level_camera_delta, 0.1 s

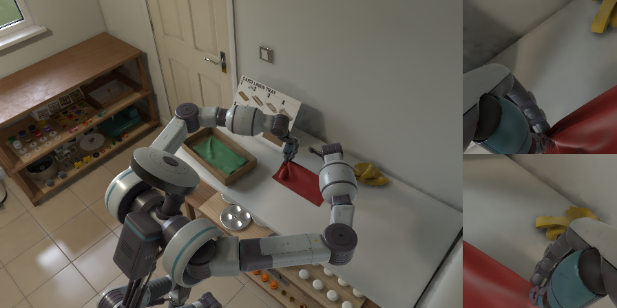R 384 1410 1200, -18 96 -20, 66 27 70, 0, tips 23 51 151, 30 70 153, 6 70 153. L 209 1410 1364, -19 96 -20, -66 -28 -70, 0, tips 21 -51 151, 30 -68 154, 6 -67 153. Base. Camera 2293, -4 71 71, 100 6 0

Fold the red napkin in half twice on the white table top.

R509511510500500500501t500509497i500492497m500497499 L509512510t503491497i499508497m500502499 B500500500
